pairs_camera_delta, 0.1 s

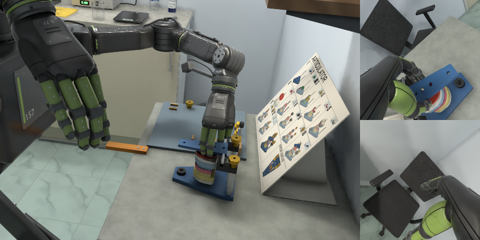R -145 -4 524, -7 87 49, 73 38 -57, 96, tips 15 -12 123, 21 106 124, 4 106 125, -13 107 122, -28 104 102. L 73 65 969, -6 86 51, 22 -49 85, 37, tips 15 -20 124, 23 -72 125, 6 -73 125, -11 -43 56, -22 -42 51. Base. Camera 645, 7 -87 -49

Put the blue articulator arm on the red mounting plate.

R: position x=+0 y=+0 z=+0 | L: position x=-1 y=+4 z=+2 grip=-15 thumb thumb_x=+2 thumb_y=-34 thumb_z=-11 index index_x=-1 index_y=+16 index_z=-4 middle middle_x=+0 middle_y=+16 middle_z=-5 ring ring_x=+0 ring_y=+1 ring_z=+0 little little_x=+1 little_y=+0 little_z=+0 | base forward=+0 left=+0 turn_left=+0.0
